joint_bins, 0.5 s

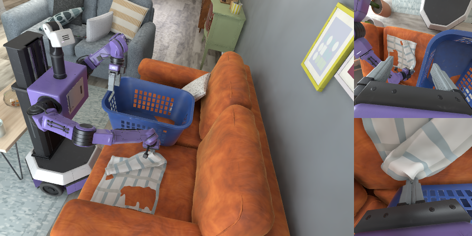R joints 104 26 59 70 -37 -62 -46, 649 -104 105, 13 36 -92, -99 -2 -14, 4. L joints 135 22 94 90 101 110 -139, 379 -34 465, 0 -31 -95, 0 95 -31, 94. Torso joints 400. Camera 713 -1031 1202, 3 76 -65, 98 13 18

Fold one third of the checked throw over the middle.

132 194 129 175 88 176 94 8 128 128 128 128 128 128 128 255 128
